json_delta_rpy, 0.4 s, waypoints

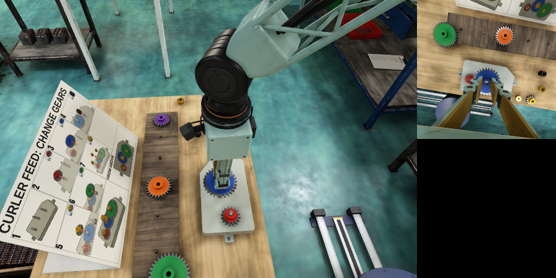R 759 -350 132, 1 -1 -100, 4 -100 1, 24. Base. Camera 808 -12 719, -3 -62 -78, -100 6 -1

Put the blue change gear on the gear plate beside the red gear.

{"arm": {"position": {"x": -2.0, "y": 1.6, "z": -8.5}, "rotation": {"roll": 0.3, "pitch": 0.3, "yaw": 0.0}, "grip": 0.09}}
